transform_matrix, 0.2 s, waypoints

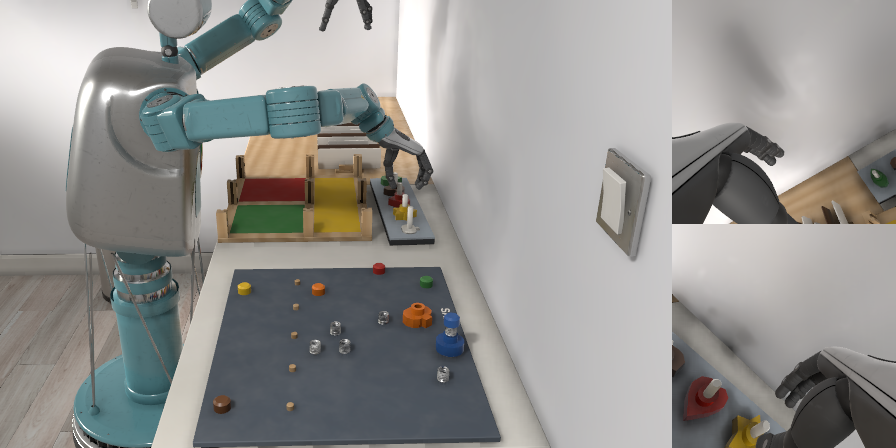R 621 -240 104, 4 2 -100, 98 -18 3, 43, tips 15 18 124, 21 76 126, 4 75 125. L 562 81 413, 0 0 -100, -100 0 0, 96, tips 15 12 123, 21 -106 124, 4 -106 125. Base. Camera 103 -1614 652, 23 88 -41, 97 -25 0
right matrix: 0.184 0.982 0.038 0.621 0.983 -0.185 0.018 -0.240 0.025 0.035 -0.999 0.104; gripper: 0.043; thumb: 0.015 0.018 0.124; index: 0.021 0.076 0.126; middle: 0.004 0.075 0.125
left matrix: 0.000 -1.000 0.000 0.562 -1.000 0.000 0.000 0.081 0.000 0.000 -1.000 0.413; gripper: 0.096; thumb: 0.015 0.012 0.123; index: 0.021 -0.106 0.124; middle: 0.004 -0.106 0.125
base: 0.000 0.000 0.000

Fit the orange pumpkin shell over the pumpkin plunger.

right matrix: 0.197 0.980 0.039 0.618 0.980 -0.198 0.017 -0.249 0.024 0.034 -0.999 0.108
